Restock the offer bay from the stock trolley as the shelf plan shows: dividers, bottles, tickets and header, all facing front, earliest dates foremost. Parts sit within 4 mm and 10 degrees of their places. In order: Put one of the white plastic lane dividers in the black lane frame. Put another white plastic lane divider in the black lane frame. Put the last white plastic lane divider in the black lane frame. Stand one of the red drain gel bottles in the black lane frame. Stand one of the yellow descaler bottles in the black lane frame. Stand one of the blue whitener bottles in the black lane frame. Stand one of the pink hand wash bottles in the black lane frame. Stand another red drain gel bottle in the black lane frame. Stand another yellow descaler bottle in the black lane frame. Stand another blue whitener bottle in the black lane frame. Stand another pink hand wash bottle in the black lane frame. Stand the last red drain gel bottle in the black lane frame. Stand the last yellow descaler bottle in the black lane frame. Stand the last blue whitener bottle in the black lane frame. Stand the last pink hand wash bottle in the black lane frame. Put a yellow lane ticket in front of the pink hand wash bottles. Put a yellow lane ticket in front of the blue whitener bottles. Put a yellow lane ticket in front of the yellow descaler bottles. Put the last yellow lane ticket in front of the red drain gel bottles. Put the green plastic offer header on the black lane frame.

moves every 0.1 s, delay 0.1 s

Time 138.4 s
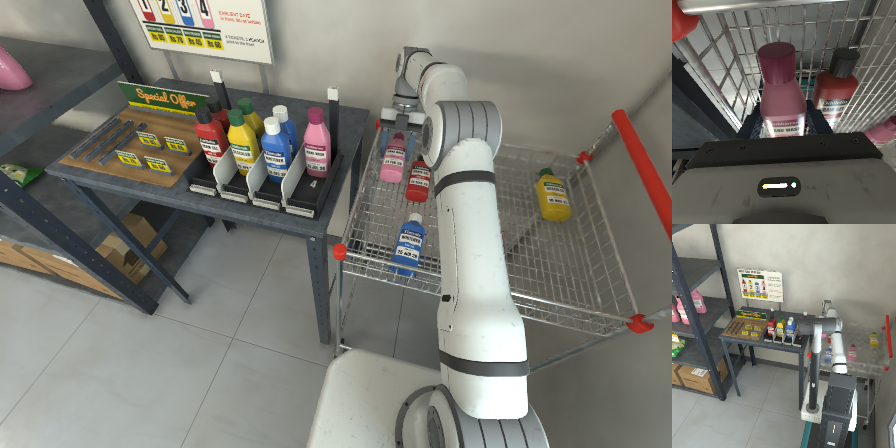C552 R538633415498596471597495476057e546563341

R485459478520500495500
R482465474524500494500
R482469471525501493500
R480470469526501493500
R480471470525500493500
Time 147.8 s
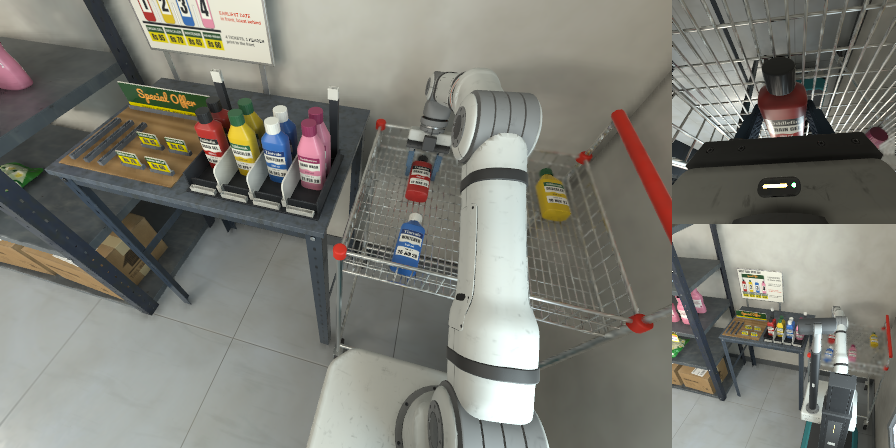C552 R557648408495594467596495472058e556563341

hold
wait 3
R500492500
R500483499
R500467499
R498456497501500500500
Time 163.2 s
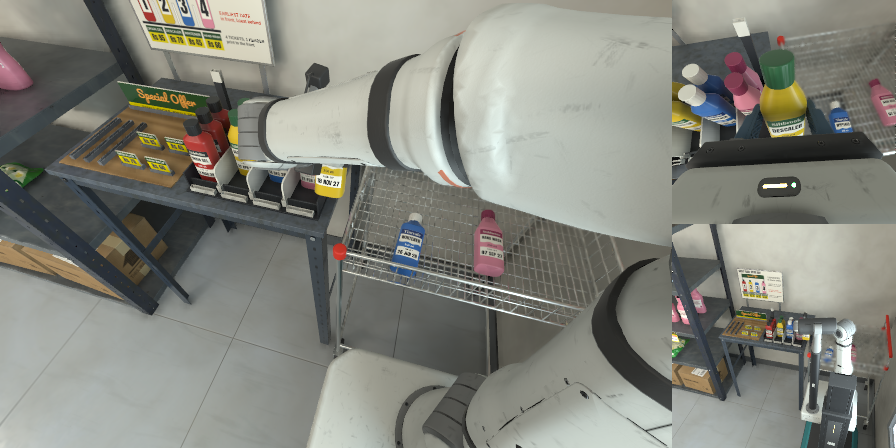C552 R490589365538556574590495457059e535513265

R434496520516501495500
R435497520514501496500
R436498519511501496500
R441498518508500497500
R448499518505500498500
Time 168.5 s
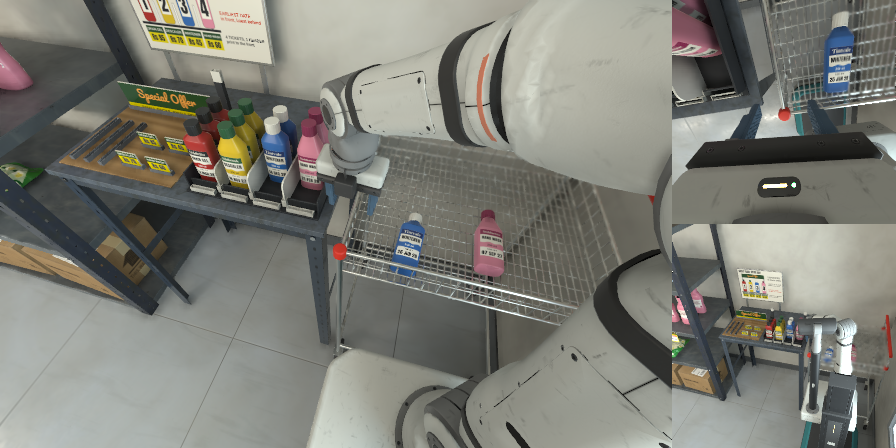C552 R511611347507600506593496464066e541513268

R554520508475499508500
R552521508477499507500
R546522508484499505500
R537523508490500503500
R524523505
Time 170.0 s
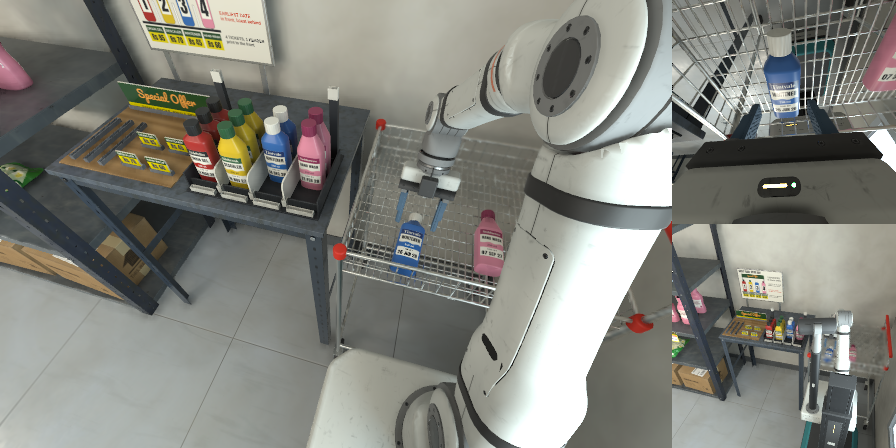C552 R541632352493594467595496468066e548523299

R501530501
R501531500
R500527500
R500519499
R500511500
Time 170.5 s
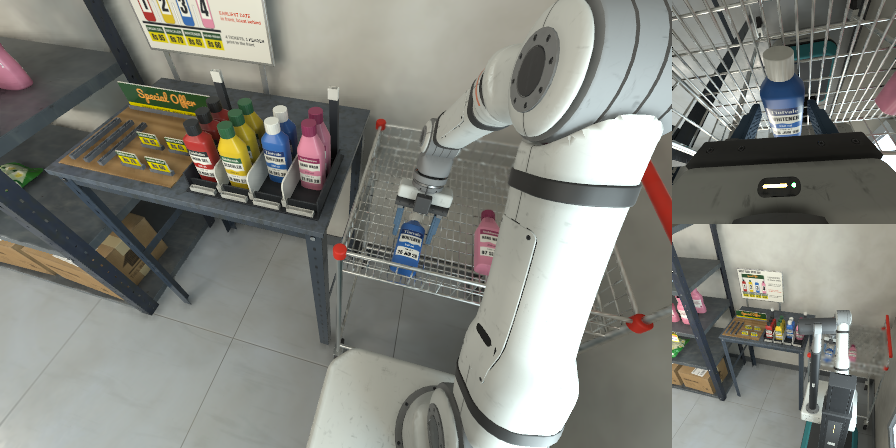C552 R542646353493594467595495468066e548527308

R500505500
R500501500
hold
R500499499500501500481
R500500500
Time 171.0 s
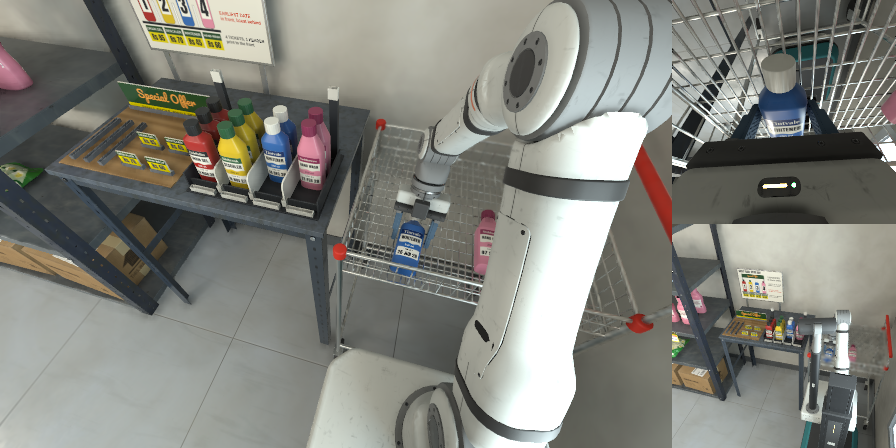C552 R542647353493594467594496467066e548528308

hold
hold
hold
hold
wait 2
R500493500
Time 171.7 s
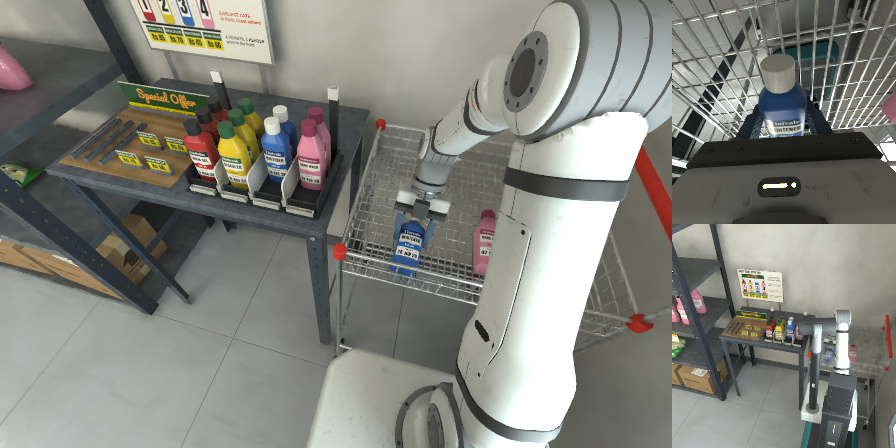C552 R542648353493594467594495467058e548528308

R500485500
R499471500
R497459501502499499500
R490451503508499497500
R482449503515499495500
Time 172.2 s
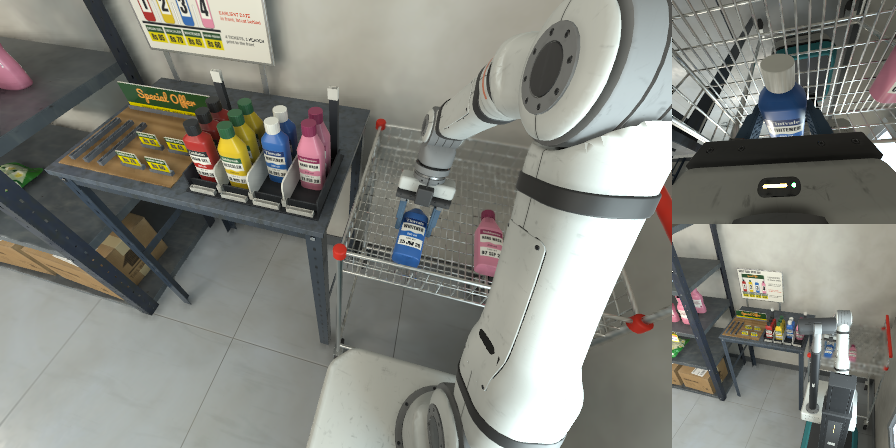C552 R540632353495596472594495467057e547521296

R475452504520499493500
R470457506524499492500
R467460506525499491500
R466460506526499492500
R465460507526499492500
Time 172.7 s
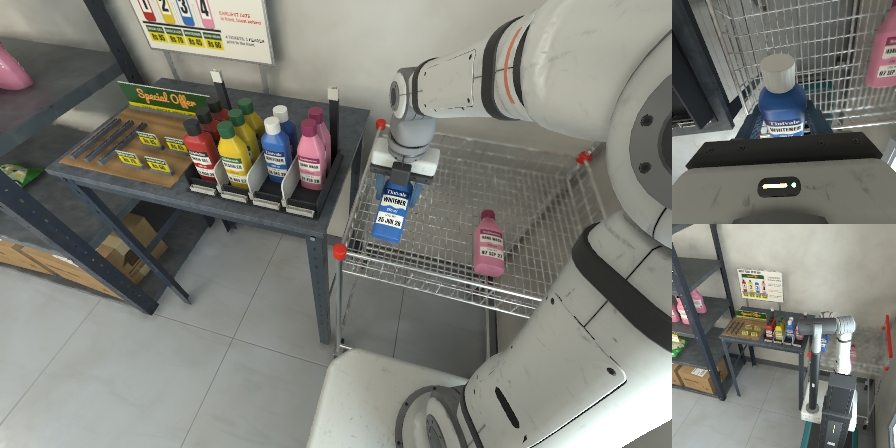C552 R523608356512598519594495467058e543513267

R464462507525499492500
R462465508525499492500
R461468509525499493500
R460473511524499493500
R459478513523499493500
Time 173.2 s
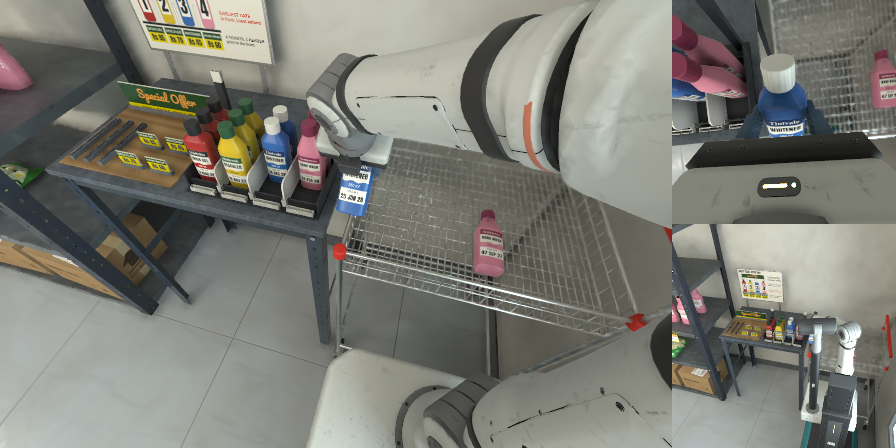C552 R504593360524580555594496466058e544512256

R456484515523498493500
R453487516524498493500
R451491518525499493500
R449493519525499494500
R450495518520498495500
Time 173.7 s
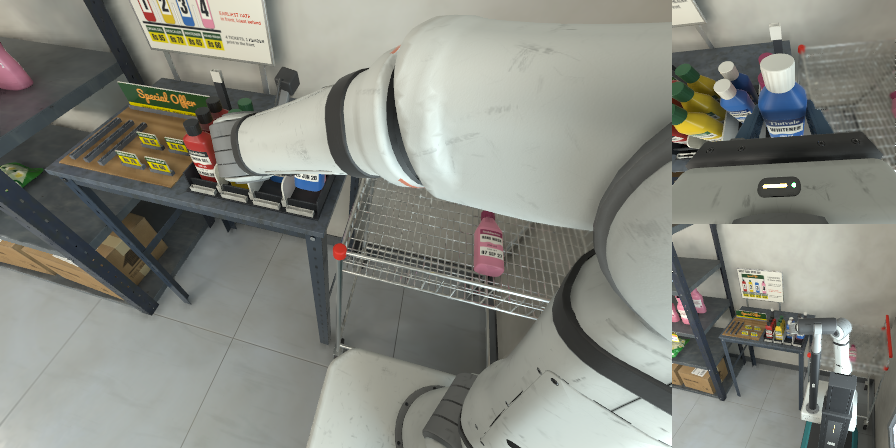C552 R480588368531546583594498467058e530514267

R454497517514499496500
R463500515507500498500
R472502513
R482501509501499500500
R489500506
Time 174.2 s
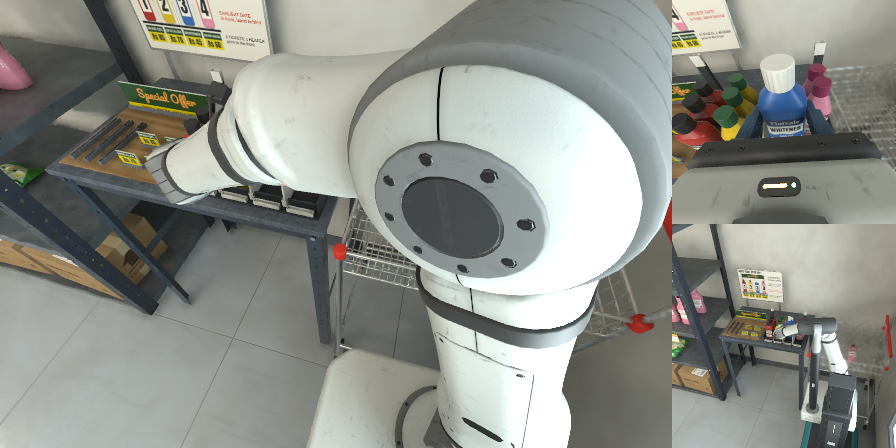C552 R462589375531534589595498467058e515519277

hold
R499499500
hold
hold
R500506500
R501513501
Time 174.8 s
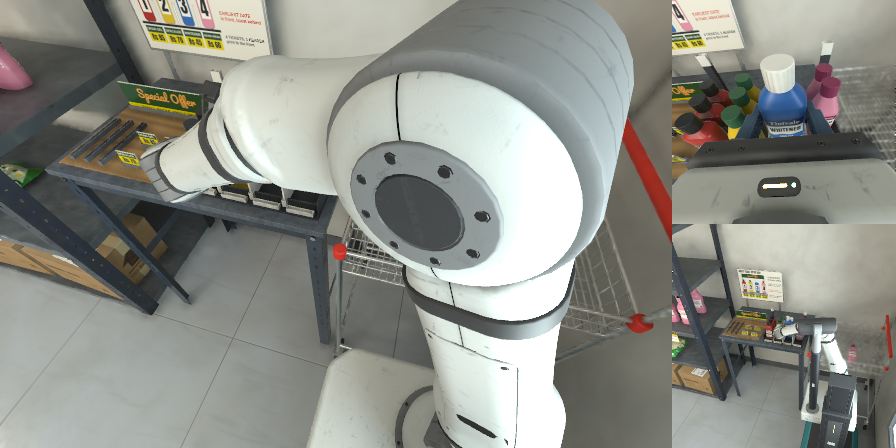C552 R461589376531534589595499468058e514520277

R501525503501500500500
R501533505
R501534504
R501528504
R501519502
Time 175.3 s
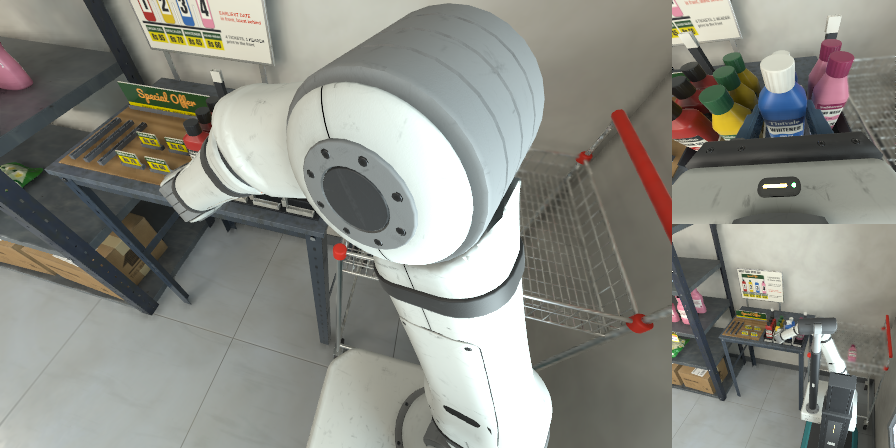C552 R461605378531533589595499468058e507524283

R501514501
R500509500
R500506499
R500504499
R500503500500500500514
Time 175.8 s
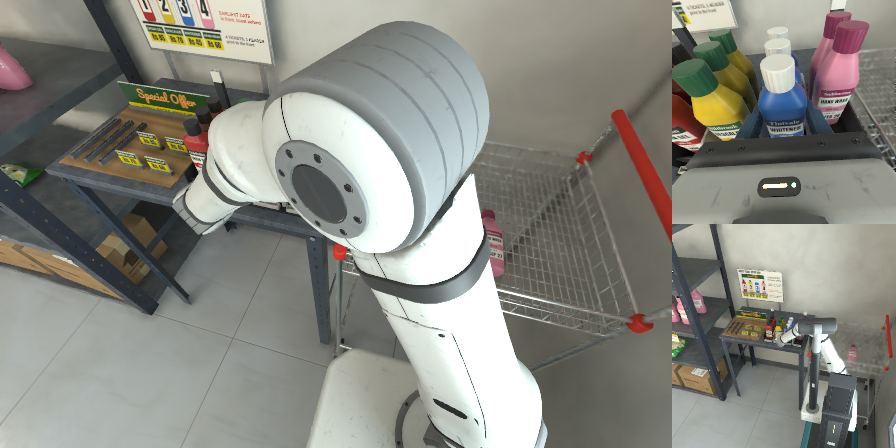C552 R461610378531533589595499468058e505526285

hold
hold
hold
hold
hold
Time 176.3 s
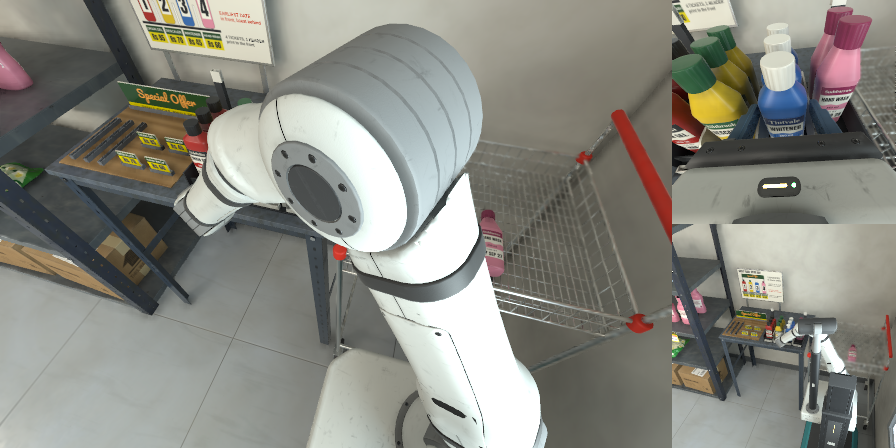C552 R461610379531533589595499468072e505526285

R498497493
R496494486
R494490477
R495489471
R505488464498500501500
